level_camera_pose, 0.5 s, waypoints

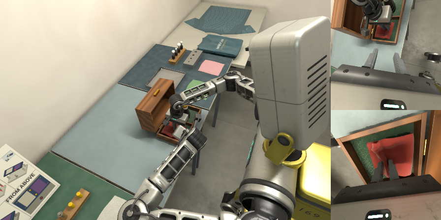R 9 880 676, 0 100 0, -89 0 46, 17. L 28 715 499, -17 79 59, 79 47 -40, 44. Base. Camera 910, -5 73 68, 100 6 0
R502720419500600500411500546017 L507679375483579559579547460044 B500500500

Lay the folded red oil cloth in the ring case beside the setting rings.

R502721419499600500411499546017 L507679375483579559579547460045
